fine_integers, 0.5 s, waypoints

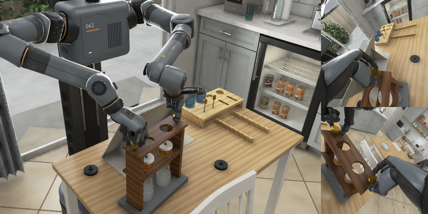R 593 -201 309, 0 -1 -100, 85 53 -1, 13, tips 17 26 123, 25 65 125, 6 45 64, -14 43 56. L 554 27 306, 4 0 -100, 73 -69 2, 12, tips 16 -26 123, 25 -65 124, 6 -45 64, -14 -43 57. Base. Camera 1259 -703 937, -64 58 -51, 66 75 3
59290,-20062,30870,-15232,-27469,142,1292,1681,2562,12329,2516,6515,12478,560,4494,6351,-1356,4279,5617,55428,2677,30565,28746,12358,545,1221,1626,-2621,12343,2518,-6526,12444,560,-4458,6370,-1359,-4318,5662,0,0,0

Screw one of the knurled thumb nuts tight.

59308,-20073,30903,-15241,-27453,160,0,2022,4081,11928,2419,5053,11982,560,4495,6342,-1354,4282,5610,55431,2639,30583,28742,12365,510,1647,1624,-2328,12346,2525,-6803,12447,560,-4358,6870,-1359,-4118,6062,-2,-1,-2
